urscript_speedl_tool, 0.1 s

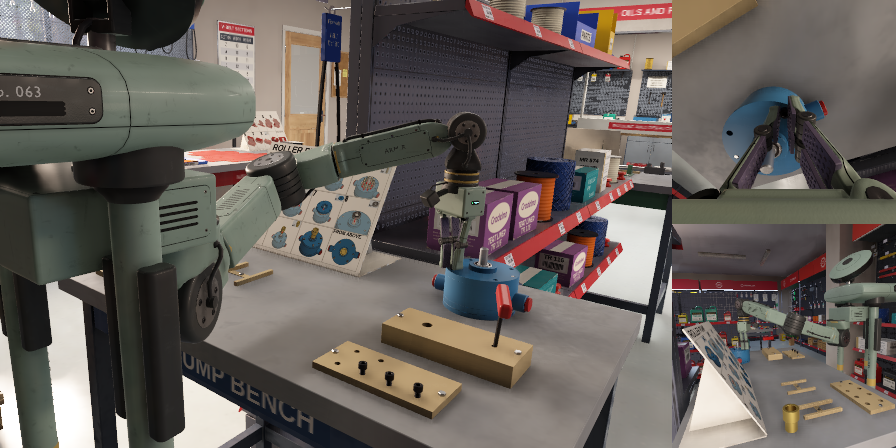R 239 301 970, 0 100 0, -47 0 88, 9. Base. Camera 399, 1 24 97, 100 -3 0

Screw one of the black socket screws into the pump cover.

speedl(in_tool([0.003, -0.002, 0.001, 0.01, 0.00, 2.01]), a=5)
rq_move(254)
set_base([0.000, 0.000, 0.00])
